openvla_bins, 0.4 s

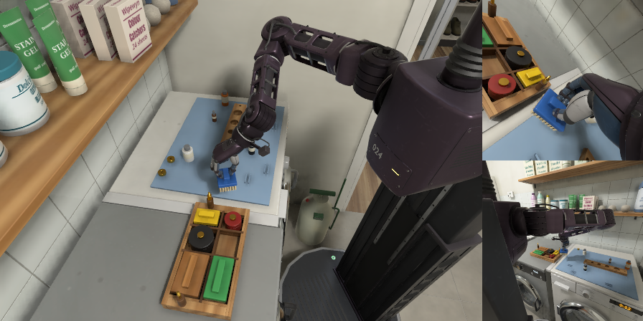R -44 36 847, 0 70 71, -98 15 -14, 13, tips 13 27 104, 19 52 105, 5 52 105, -9 35 47, -18 35 42. Base. Camera 1603, -1 -69 -72

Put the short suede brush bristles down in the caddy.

128 175 71 127 154 154 0 128 128 128 128 128 128 128 128 128 128 128 128 128 128 128 128 128 128
